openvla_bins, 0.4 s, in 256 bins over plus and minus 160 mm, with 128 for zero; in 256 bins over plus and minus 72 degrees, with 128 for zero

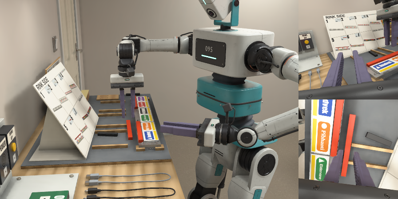R -86 61 1387, 2 96 29, -99 4 -9, 26. L 54 90 1115, -94 -9 32, 33 -27 90, 24. Base. Camera 531, -1 -96 -28

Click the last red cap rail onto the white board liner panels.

133 133 104 128 128 128 52 128 128 128 128 128 128 48 128 128 128
